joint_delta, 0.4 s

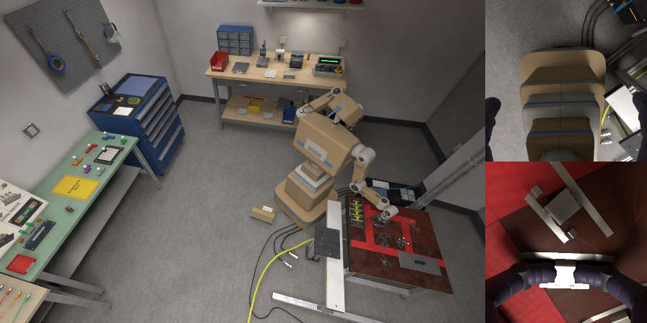R joints 5 7 89 88 13 -96 -21, 32 -615 -2, 1 0 -100, 16 -99 0, 13, tips 0 -16 129, 0 14 130. L joints 124 -14 -88 95 -82 26 -69, 283 -26 337, 0 0 -100, 0 -100 0, 126, tips 0 75 146, 0 -74 147. Torso joints 309. Base. Camera -1148 -536 1673, 36 51 -78, 79 -61 -4

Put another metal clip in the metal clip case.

R485498486568504439511487t500503499i500496498 B500500500
